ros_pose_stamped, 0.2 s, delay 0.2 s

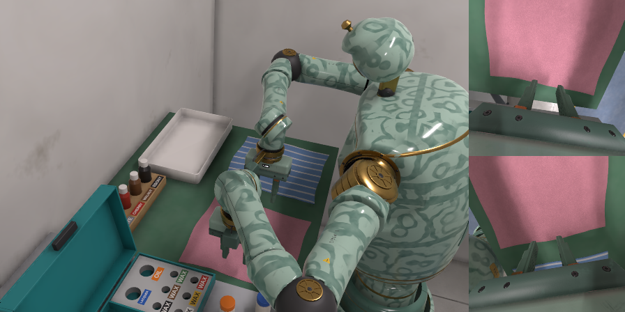R 359 110 60, -1 7 -100, 100 7 0, 38. L 344 331 60, 0 -7 -100, -100 -6 0, 38. Base. Camera 93 1003 869, 30 -75 -60, -91 -40 5
right_pose: {position: {x: 0.3592, y: 0.1101, z: 0.0601}, orientation: {x: -0.682, y: -0.730, z: -0.024, w: 0.028}}
right_gripper: {position: 0.0378}
left_pose: {position: {x: 0.3439, y: 0.3309, z: 0.0595}, orientation: {x: 0.729, y: -0.683, z: 0.025, w: 0.026}}
left_gripper: {position: 0.0382}
base: {forward: 0.0000, left: 0.0000, turn_left: 0.000}

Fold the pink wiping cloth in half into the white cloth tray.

right_pose: {position: {x: 0.3603, y: 0.1152, z: 0.0217}, orientation: {x: -0.682, y: -0.730, z: -0.024, w: 0.028}}
left_pose: {position: {x: 0.3442, y: 0.3285, z: 0.0216}, orientation: {x: 0.729, y: -0.683, z: 0.025, w: 0.026}}
base: {forward: 0.0001, left: 0.0000, turn_left: 0.000}
